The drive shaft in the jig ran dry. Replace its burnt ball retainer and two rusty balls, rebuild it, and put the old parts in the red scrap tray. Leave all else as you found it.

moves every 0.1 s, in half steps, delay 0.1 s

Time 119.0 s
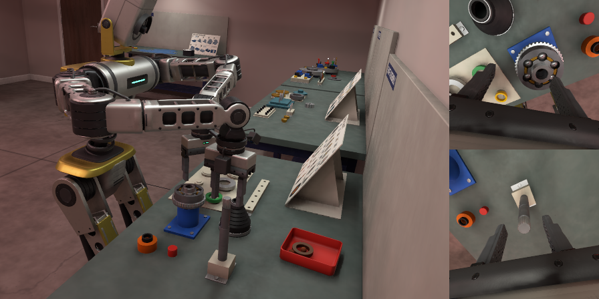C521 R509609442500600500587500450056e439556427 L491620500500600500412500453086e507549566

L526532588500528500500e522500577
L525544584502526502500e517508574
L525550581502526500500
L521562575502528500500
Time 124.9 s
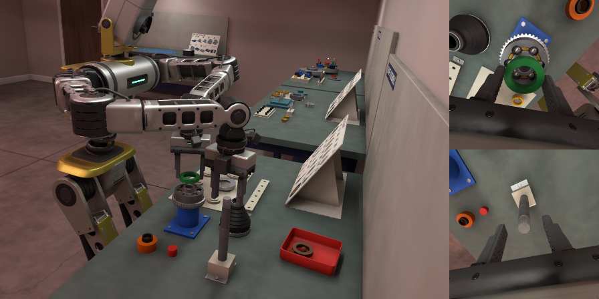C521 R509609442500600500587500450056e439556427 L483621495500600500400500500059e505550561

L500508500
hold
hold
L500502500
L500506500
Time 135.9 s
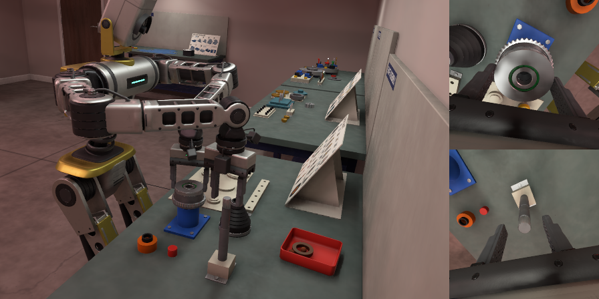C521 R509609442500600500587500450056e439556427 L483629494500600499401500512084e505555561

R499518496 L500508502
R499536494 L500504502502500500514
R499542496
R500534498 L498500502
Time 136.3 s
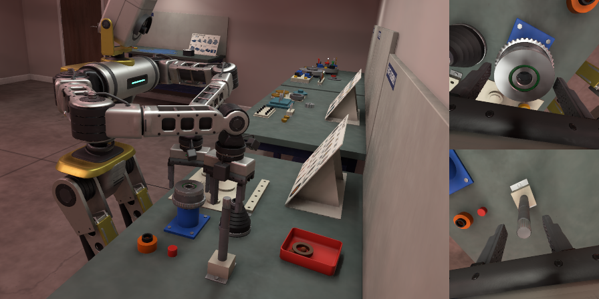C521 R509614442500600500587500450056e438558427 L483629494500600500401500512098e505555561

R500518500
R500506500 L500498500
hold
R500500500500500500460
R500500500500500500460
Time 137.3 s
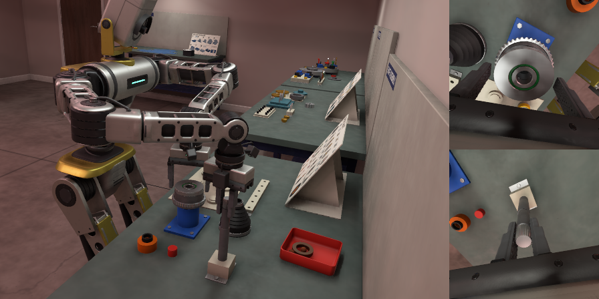C521 R509617442500600500587500450020e438560426 L483629495500600500401500512098e505555561

hold
L500498500500500500512
L500480500498500500500
L502462502492502502500
L513460505482504502500
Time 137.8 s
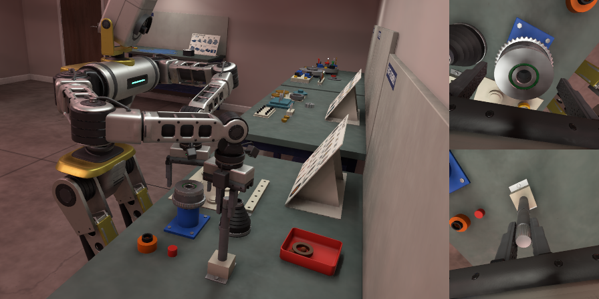C521 R509617442500600500587500450020e438560426 L483627495500600499401500512110e505554561

L527470510472506504500
L544482523466508506500
L559492534464508506500
L573504541464508506500
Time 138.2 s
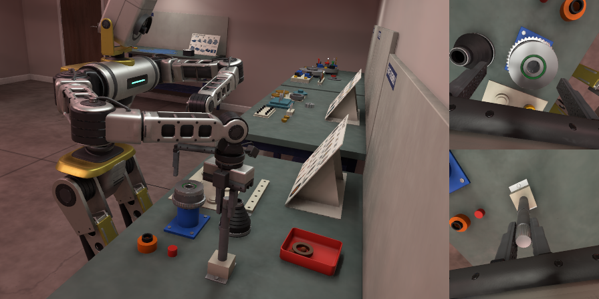C521 R509617442500600500587500450020e438560426 L488620497497598481401500516110e511552575

L580516543465508508500
L582528545465510508500
L582534543465508508500
L578540537467508508500
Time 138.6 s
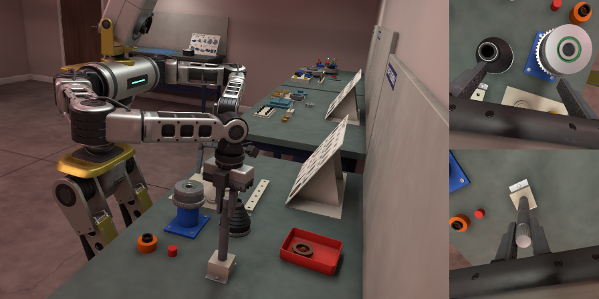C521 R509617442500600500587500450020e438560426 L505623506489589456403500523110e514562602

L573546531467508508500
L564548520465508510500
L552544511465510510500
L532538497467508508500
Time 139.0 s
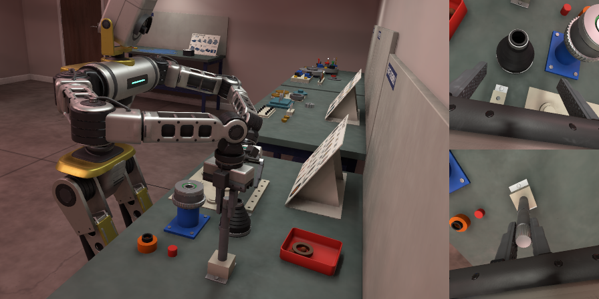C521 R509617442500600500587500450020e438560426 L521632513480574436404499528110e510577615

L515530484473506506500
L503524479482504504500
L495518477490502502500
L494512485
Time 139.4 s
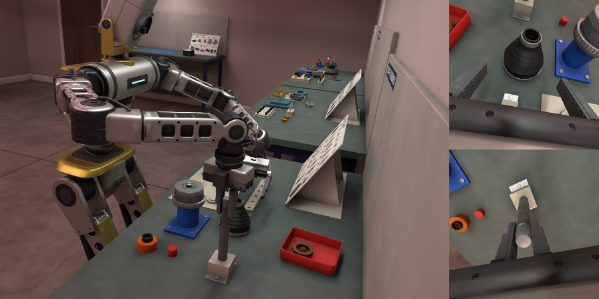C521 R509617442500600500587500450020e438560426 L526639511473559424406500533110e506589613

hold
hold
hold
R500476500
R500452500
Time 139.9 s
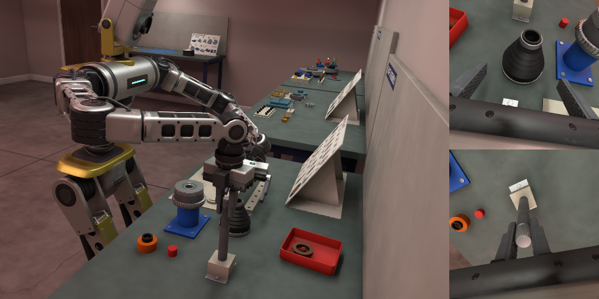C521 R509617442500600500587500450020e438560426 L525641509473557423406500533110e506591612

R502438500500500500500e505468503
R500442502 L498498500
R500462500
R500484500
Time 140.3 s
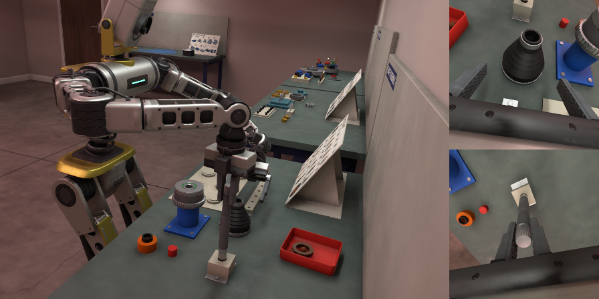C521 R509607442500600500587500450020e438555427 L525641509473557423406500533110e506591612

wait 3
L500500500
R498496502
hold
hold
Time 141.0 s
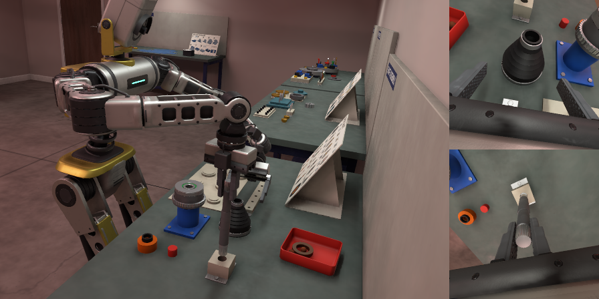C521 R509606442500600500587500450020e438554427 L525641509473557423406500533110e506591612

hold
R488480521
R478464546
R468450567
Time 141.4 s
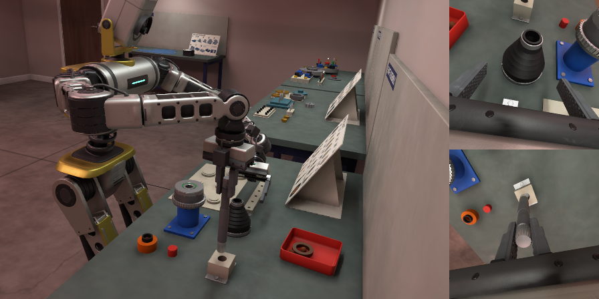C521 R507603445500600500587500451020e438554427 L525641508473557423406500533110e506591612

R462444574
R457442580
R457442582500500500500
R459442581
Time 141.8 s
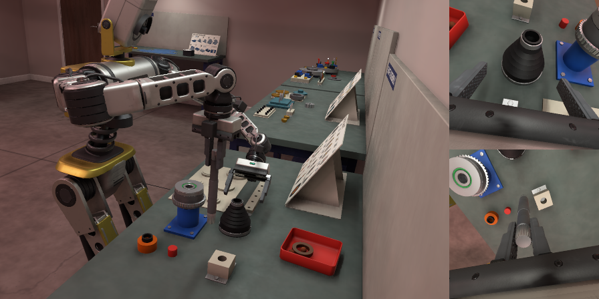C521 R499592461500600500587500450020e437549426 L525641508473557423406500533110e506591612

R459442581
R458446584
R456450586498500500500
R459460581e524464525
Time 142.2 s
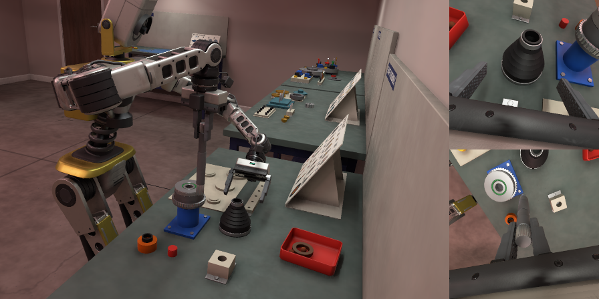C521 R490581479500600499587500450020e440543429 L525641508473557423406500533110e506591612

R463474572e522470524
R473496553e519484518
R481516535e513496511
R492528518500500502500
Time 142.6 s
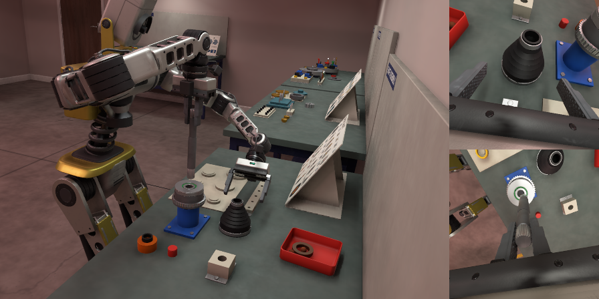C521 R483578493500600498587499450020e445538434 L525641509473557423406500533110e506591612

R497530507
R500518500
R500504500
hold
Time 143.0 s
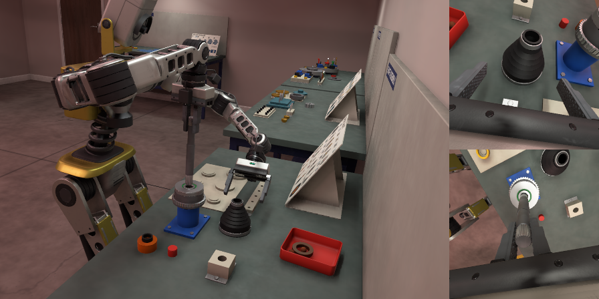C521 R482584494499600499587500451020e446540434 L525641508473557423406500533110e506591612

hold
R500500498
R502504498
hold
hold
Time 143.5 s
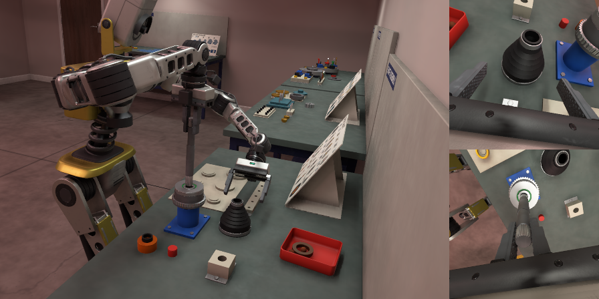C521 R483584494499600499587500451020e446540434 L525641509473557423406500533110e506591612

hold
R500498500
R500502500
R500510500
R500516502
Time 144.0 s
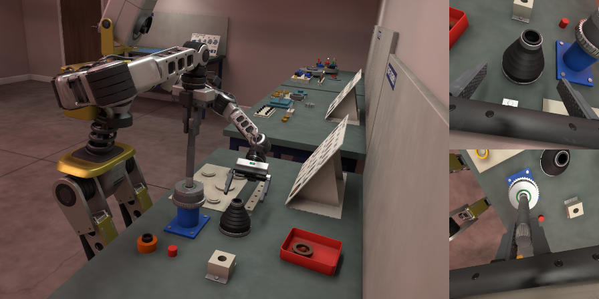C521 R483585494499600499587500451020e446541434 L525641509473557423406500533110e506591612

R500512500
hold
R498496500
hold
